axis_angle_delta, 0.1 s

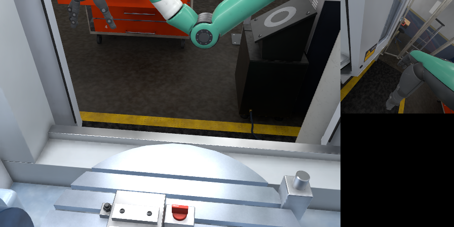R 783 -19 1138, 0 0 -100, 100 0 0, 119, tips 21 -14 152, 30 130 154, 6 130 155. Camera 402 983 1609, 7 -75 -66, -99 -10 0

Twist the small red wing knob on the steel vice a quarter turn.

stay
